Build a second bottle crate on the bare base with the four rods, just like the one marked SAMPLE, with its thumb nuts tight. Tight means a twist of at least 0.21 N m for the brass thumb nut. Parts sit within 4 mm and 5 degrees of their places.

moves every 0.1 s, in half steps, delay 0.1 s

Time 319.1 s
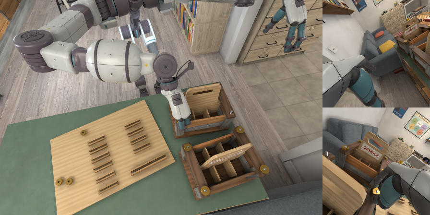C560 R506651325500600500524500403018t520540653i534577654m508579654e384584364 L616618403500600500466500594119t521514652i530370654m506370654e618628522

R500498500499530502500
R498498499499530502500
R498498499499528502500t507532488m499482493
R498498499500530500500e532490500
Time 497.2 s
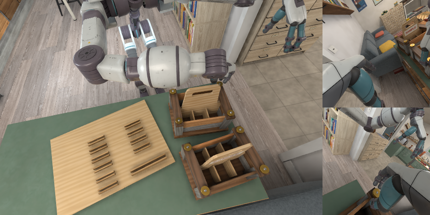C560 R555649372505600502572495569040t521528653i534588654m509588655e424603363 L616618403500600500466500594119t521514652i530370654m506370654e617628521

R505500503499400502500t500507500i500494500m500493500
R505498503498398503500t500510500i500490500m500490500e633478554
R503498502498398503500t500511500i500489500m500489500e637456563
R503494502495424504500t500499500i500490500m500494500
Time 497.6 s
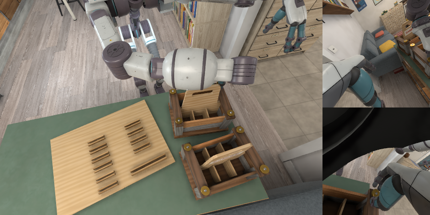C560 R556649372504600505506495600027t522533654i534581654m509580655e448606371 L616618403500600500466500594119t521514652i530370654m506370654e618628521

R504500500490466506500t499497499i500496500m500495500
R501504498490512506500t499506498i500501500m500499499
R498502499495550504500t500521495i499496498m499493497e449494473
R497500498499570502500t503532491i498488496m499488494
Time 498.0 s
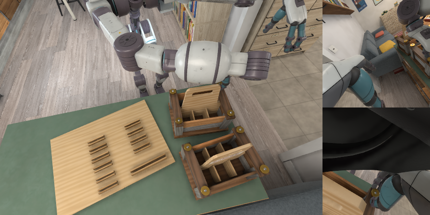C560 R556650372500600501493500600023t521532653i534576655m509576655e459602376 L616618404500600500466500594119t521514652i530370654m506370654e618628521

R497498501502576501500t505538487i497484494m499482492
R498496503503578499500t506535487m499482491
R497496505504578498500
R495496504503576495500t508533488i497486495m498483492e402490469
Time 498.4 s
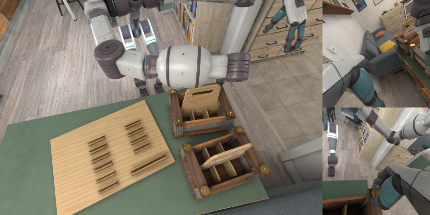C560 R556650372499600500548500588018t519537653i534574654m509575654e442602368 L616618403500600500466500594119t521514652i530370654m506370654e618628522

R496496507503576495500t508532489i498487495
R496496507502576497500t508530490m499484493e419462483
R496496507504574498500t508529490i498488495e433444491
R496496507504568498500t508527491i497489496m500485493e447430499
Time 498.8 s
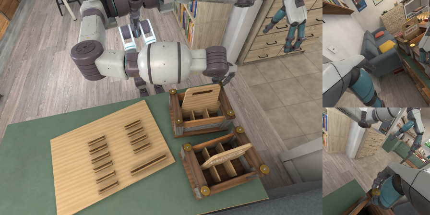C560 R556650372501600501587499548017t519537653i534574654m508575654e424597363 L616618403500600500466500594119t521514652i530370654m506370654e618628521

R496496507501564498500e466418506
R497498505500562500500t507526492m499485494e479408516
R496498502500558500500
R496498502500556500500e508402530
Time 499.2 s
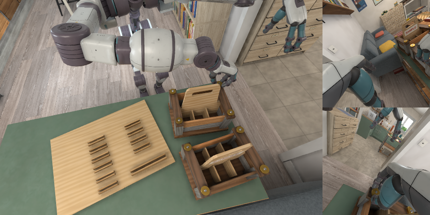C560 R556650372502600501600498503017t521538653i534575654m508575655e417580365 L616618403500600500466500594119t521514652i530370654m506370654e617628522

R497498501499554502500e517416531
R500498500497556501500t505524492i498486495m500486494e516462516
R503498499498558499500t504522493i498486495m500487494e518494506
R503496499498564499500t501511497i499494498m500494497e522508501
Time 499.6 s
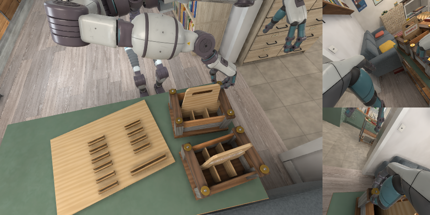C560 R556650372501600500592499462017t523538653i534576654m508574655e419566370 L616618403500600500466500594119t521514652i530370654m506370654e618628521

R504496500497570498500t499501500i499501500m500501500e537520500
R504496500497556501500t499500500i499501500m500502501
R502500504500526504500i500502500m500502500
R500502507501506505500t501501499m500502500
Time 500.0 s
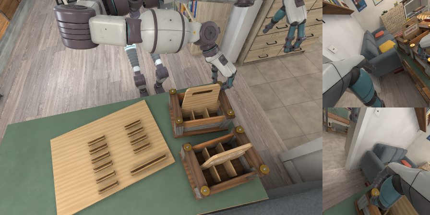C560 R556649372502600499569498427022t521534654i534577655m507576655e425568370 L616618403500600500466500594119t521514652i530370654m506370654e617628521

R500502504t501500499i500502500m500502500
Rt500496499i500505500m500506500
Rt500493500i499509500m501511499
Rt499493500i500509500m501513499
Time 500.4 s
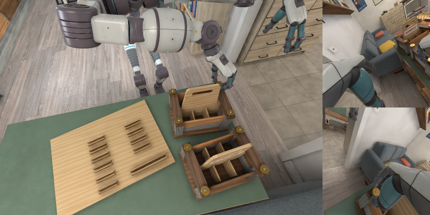C560 R556650373500600500568500427027t522534653i534581654m507581655e427568371 L616618403500600500466500594119t521514652i530370654m506370654e617628521

Ri500505500m501507499
Rm501501500
R499500497498476499500
R499498497497442498500e457524482
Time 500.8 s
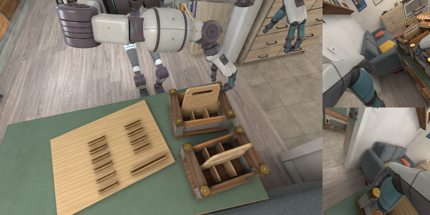C560 R556650373500600500570500428040t521528653i534588655m509589654e427568371 L616618403500600500466500594119t521514652i530370654m506370654e617628521

R498498496498426496500
R498496496500428496500
R500498496500434496500e469546482
R502500497501436498500
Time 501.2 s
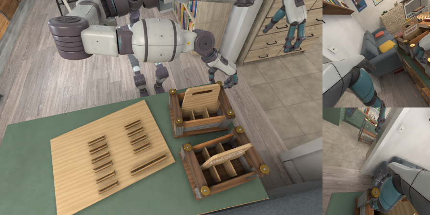C560 R556649372502600498596498472040t521528653i534588655m509589654e418575367 L616618403500600500466500594119t521514652i530370654m506370654e617628522

R502500501503436499500e489588480
R499500502504436498500e500620479
R497502501504434498500e514618487
R497502501504430498500
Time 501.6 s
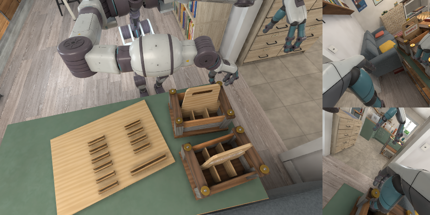C560 R556649373503600499598497520040t521528653i534588655m509589654e416592363 L616618403500600500466500594119t521514652i530370654m506370654e618628522

R501502503501424498500
R502500504501416498500
R504500505501408498500t500501500i500499500e594534522
R503500502500404500500t500504500i500495500m500496500
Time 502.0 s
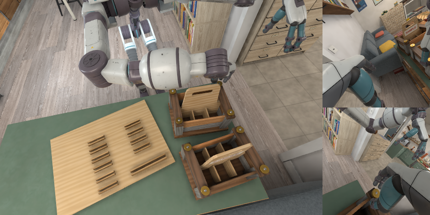C560 R555649373505600502570495571040t521528653i534588655m509589654e426609363 L616618403500600500466500594119t521514652i530370654m506370654e617628521

R503498502499400502500t500508500i500492500m500492500e623494543
R505498503498398503500t500510500i500490500m500490500e630460555
R503496502497404505500t500503500i500489500m500489500e624430561
R504498500494438506500i500500499m500501500
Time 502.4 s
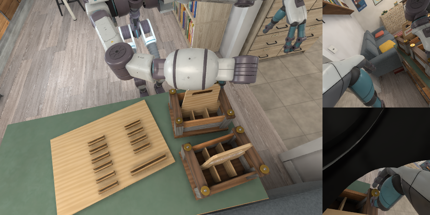C560 R556649373503600504503495600026t522533653i534579655m509580654e450608371 L616618403500600500466500594119t521514652i530370654m506370654e618628521

R504502498491478504500t500511497i499498498m500499498
R499506497494522503500t502524493i498494497m499495496e477488489
R497502498496558502500t503532488i498487495m499488494
R496500502501572503500t504529490m499490496
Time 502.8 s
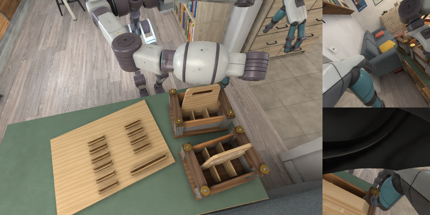C560 R556650372501600500499500600019t520538652i533578654m509577652e457601376 L616618403500600500466500594119t521514652i530370654m506370654e617628522

R497498505503576499500t505529490i498483495m500488496
R497496505504576498500t507529490
R497496505504576498500i497485495
R497496505504574498500t508530489i497486495e408484475
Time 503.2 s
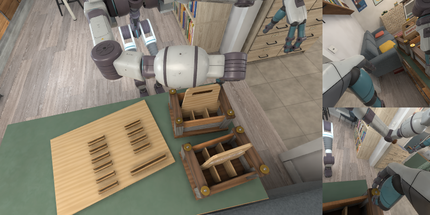C560 R556650372500600501552500585017t518538652i534575654m509576652e439602367 L616618403500600500466500594119t521514652i530370654m506370654e618628521

R498498508503574495500
R498498508502574497500e422454487
R498498508502570497500e439440494
R498498508502566497500e452424502
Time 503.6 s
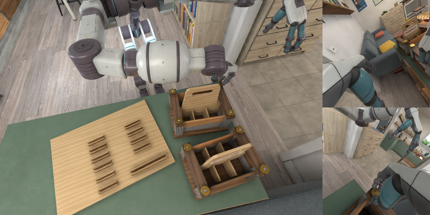C560 R556650372501600501589499545017t518538652i534576654m509576653e423595363 L616618403500600500466500594119t521514652i530370654m506370654e617628522

R498498508501564498500t509530489
R499498506500560500500
R499498506500556500500
R500498504500556500500e511404532
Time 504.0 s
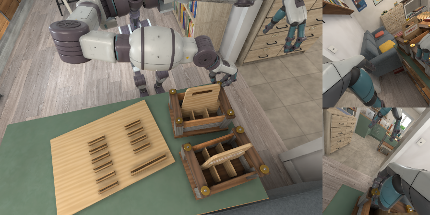C560 R556650372502600501600498500017t519538652i534576654m509576653e417578366 L616618403500600500466500594119t521514652i530370654m506370654e617628521

R500498504500556500500e520424530
R502498504498558499500e516476512
R503496502498562499500e516520496
R504496500498568499500t508530489i497484494
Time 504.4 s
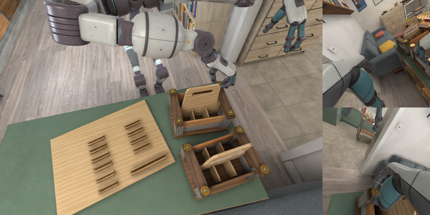C560 R556650372502600500591498458017t521538652i534577654m509576653e420565370 L616618403500600500466500594119t521514652i530370654m506370654e617628521

R506496501497574498500t506524492i498487496m499491496e551488516
R505496503497576501500t501510498i499495499m500497499e560508512
R504496505499572502500t498500500i500501500m500501500
R504500505501546503500m501501500
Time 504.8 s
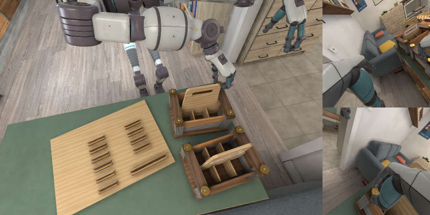C560 R556650372502600499555498417019t521537653i534577654m509576653e428567371 L616618404500600500466500594119t521514652i530370654m506370654e617628521

R503502506501518505500t500500499i500501500m500501500
R501502505i500501500m500501500
R501502505501500503500t501498500i500503500m500502500
Rt501493500i500507500m500507500
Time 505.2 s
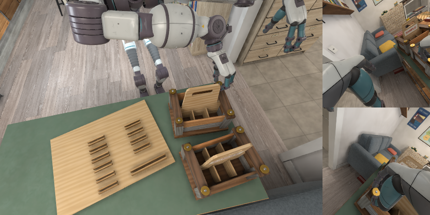C560 R556650373500600500543500410022t520536652i534579654m509579653e434567373 L616618403500600500466500594119t521514652i530370654m506370654e617628521

Rt501492501i499511500m500510500
Ri499508500m500511501
Ri500503500m500505501
R500498500500492500500m500500501
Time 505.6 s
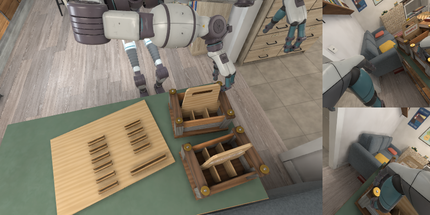C560 R556650373499600500543500410040t521529653i533589654m509590654e435567373 L616618403500600500466500594119t521514652i530370654m506370654e618628521

R498498499498458499500
R497498498497424498500e426524471
R494496494498414496500
R497496494499418495500e433534475
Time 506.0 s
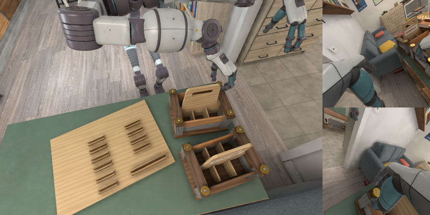C560 R556650373500600498574499432040t521528653i534588654m509589655e427570370 L616618403500600500466500594119t521514652i530370654m506370654e618628522

R501498494500426496500
R503500495502434497500
R502500497502436497500
R501502498503436499500
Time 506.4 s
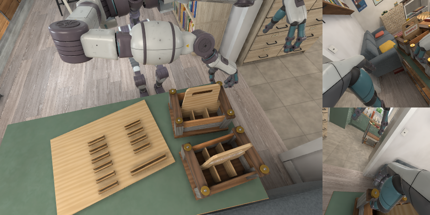C560 R556649372502600498598497480040t521528653i534588654m509589655e417578366 L616618403500600500466500594119t521514652i530370654m506370654e617628521

R500502500503436499500e501608482
R498504503503434499500e512620486
R496506500503430499500
R499500502503426499500
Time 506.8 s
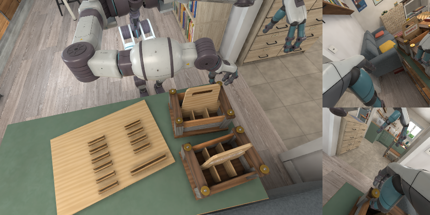C560 R556649373504600499596497529040t521528653i534588654m509589655e416598362 L616618403500600500466500594119t521514652i530370654m506370654e617628522

R501500503503420499500
R502500504501412498500e586538520
R503502502501406498500t500502500i500498500m500497500
R503500502499402502500t500506500i500495500m500494500e619500539
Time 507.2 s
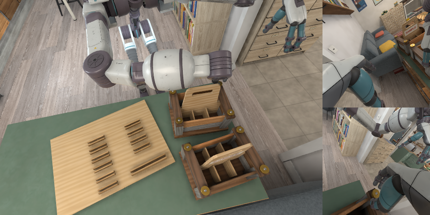C560 R555649373505600502561495579040t521528653i534588654m509588655e429611364 L616618403500600500466500594119t521514652i530370654m506370654e617628521

R503500502498402503500t500509500i500492500m500491500e630476547
R503498502497400505500t500511500i500490500m500489500e625440559
R502498501497416505500t500498500i499489500m500493500e609432556
R503498499493454505500t500505499i499501500m500500499
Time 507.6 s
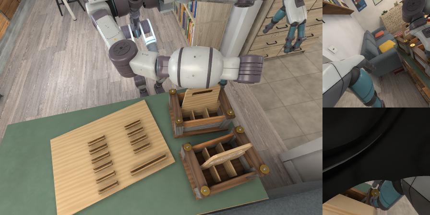C560 R556649373503600505493496600024t522533654i534579654m509578655e453606373 L616618403500600500466500594119t521514652i530370654m506370654e618628521

R501504498491498504500t501517495i499498498m500497497
R499504497494540503500t502530490i498494496m499491494
R498500499499568502500t503533488i498489496m499489495
R496498502502578501500t504531489i498486496m499487495
